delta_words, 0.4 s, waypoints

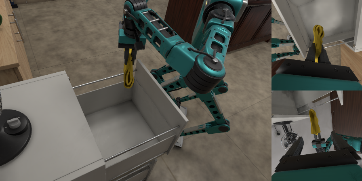R 37 491 766, 1 17 -98, 100 0 1, 94. L 30 487 592, -1 100 0, -100 -1 -5, 15. Camera 1326, 8 74 66, 99 -11 0

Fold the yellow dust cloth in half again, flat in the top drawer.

R left 1 down 1 away 2 tipaway 2 L left 7 down 24 near 6 tipleft 1 close 2
